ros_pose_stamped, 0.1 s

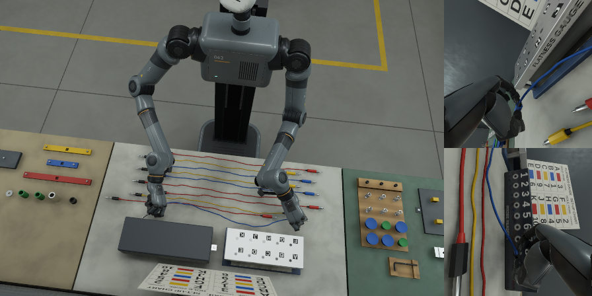R 644 -276 44, 57 -44 -69, 73 65 19, 2, tips 16 32 108, 25 57 109, 6 45 63, -14 43 56. L 603 324 72, 1 55 -84, -93 -29 -21, 2, tips 17 -33 107, 25 -57 109, 6 -45 63, -14 -43 56. Base. Camera 965 22 1394, -44 -3 -90, -12 99 3
right_pose: {position: {x: 0.6443, y: -0.2756, z: 0.0443}, orientation: {x: 0.410, y: 0.822, z: -0.076, w: 0.387}}
right_gripper: {position: 0.0022}
right_thumb: {thumb_x: 0.0163, thumb_y: 0.0323, thumb_z: 0.1075}
right_index: {index_x: 0.0248, index_y: 0.0569, index_z: 0.1087}
right_middle: {middle_x: 0.0056, middle_y: 0.0452, middle_z: 0.0633}
right_ring: {ring_x: -0.0135, ring_y: 0.0425, ring_z: 0.0564}
left_pose: {position: {x: 0.6027, y: 0.3239, z: 0.0721}, orientation: {x: -0.789, y: 0.544, z: 0.156, w: 0.240}}
left_gripper: {position: 0.0016}
left_thumb: {thumb_x: 0.0170, thumb_y: -0.0330, thumb_z: 0.1070}
left_index: {index_x: 0.0249, index_y: -0.0573, index_z: 0.1087}
left_middle: {middle_x: 0.0056, middle_y: -0.0451, middle_z: 0.0634}
left_ring: {ring_x: -0.0135, ring_y: -0.0425, ring_z: 0.0562}
base: {forward: 0.0000, left: 0.0000, turn_left: 0.000}

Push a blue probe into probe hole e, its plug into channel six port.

right_pose: {position: {x: 0.6391, y: -0.2632, z: 0.0525}, orientation: {x: 0.357, y: 0.849, z: -0.055, w: 0.386}}
right_gripper: {position: 0.0000}
right_thumb: {thumb_x: 0.0182, thumb_y: 0.0370, thumb_z: 0.1054}
right_index: {index_x: 0.0248, index_y: 0.0532, index_z: 0.1073}
right_middle: {middle_x: 0.0056, middle_y: 0.0450, middle_z: 0.0639}
right_ring: {ring_x: -0.0133, ring_y: 0.0419, ring_z: 0.0569}
left_pose: {position: {x: 0.6292, y: 0.2838, z: 0.1029}, orientation: {x: -0.831, y: 0.527, z: 0.073, w: 0.163}}
left_gripper: {position: 0.0000}
left_thumb: {thumb_x: 0.0180, thumb_y: -0.0406, thumb_z: 0.1040}
left_index: {index_x: 0.0239, index_y: -0.0498, index_z: 0.1047}
left_middle: {middle_x: 0.0056, middle_y: -0.0451, middle_z: 0.0636}
left_ring: {ring_x: -0.0134, ring_y: -0.0424, ring_z: 0.0564}
